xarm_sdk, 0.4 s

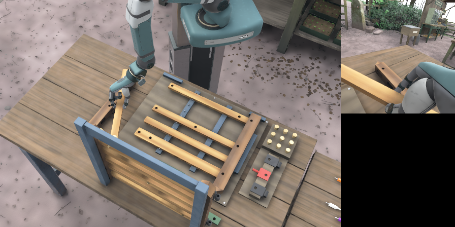R 225 -442 86, 47 -15 -87, -29 -96 0, 13, tips 15 28 124, 15 67 125, 7 45 63. Base. Camera 1107 -433 1397, -51 13 -85, 24 97 0
arm.set_servo_cartesian([225.0, -441.9, 86.4, 179.7, -29.8, -16.9])
arm.set_gripper_position(116)
arm.move_thumb(15.4, 27.6, 124.1)
arm.move_index(14.7, 66.5, 125.3)
arm.move_middle(6.6, 44.9, 62.8)
base.move(0.0, 0.0, 0.0)

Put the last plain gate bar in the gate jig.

arm.set_servo_cartesian([224.9, -441.9, 86.4, 179.7, -29.9, -16.9])
arm.set_gripper_position(2)
arm.move_thumb(17.4, 49.5, 117.0)
arm.move_index(17.9, 44.9, 118.3)
arm.move_middle(6.6, 44.9, 63.4)
base.move(-66.5, -7.9, 14.1)
